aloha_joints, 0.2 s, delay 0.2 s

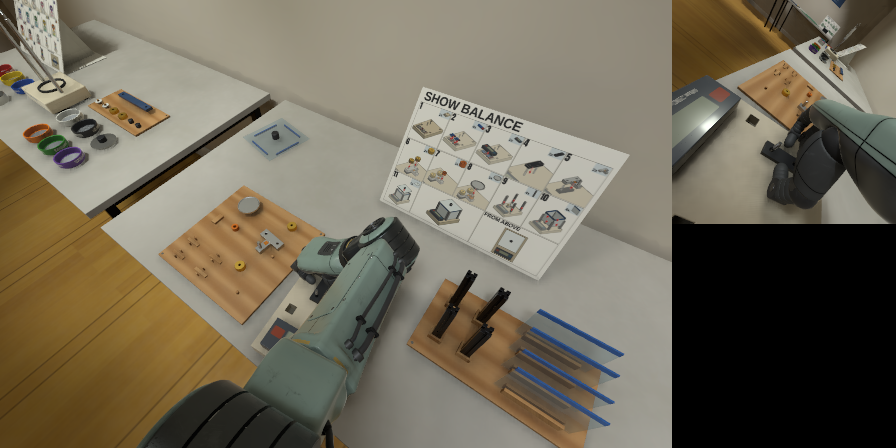R joints -26 28 42 39 -71 -98, 496 345 35, 0 0 -100, -36 93 0, 17, tips 23 31 129, 23 81 131, 8 52 80, -13 49 74. Torso joints 790. Base. Camera 347 68 661, 34 50 -79, 80 -60 -3
[-0.462, 0.493, 0.728, 0.684, -1.232, -1.712, 0.15, 0.023, 0.031, 0.129, 0.023, 0.081, 0.131, 0.008, 0.052, 0.080, -0.013, 0.049, 0.074, 0.790, 0.000, 0.000, 0.000]

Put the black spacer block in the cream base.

[-0.460, 0.502, 0.709, 0.687, -1.230, -1.718, 0.14, 0.023, 0.031, 0.129, 0.023, 0.081, 0.131, 0.008, 0.052, 0.094, -0.013, 0.049, 0.079, 0.789, 0.000, 0.000, 0.000]
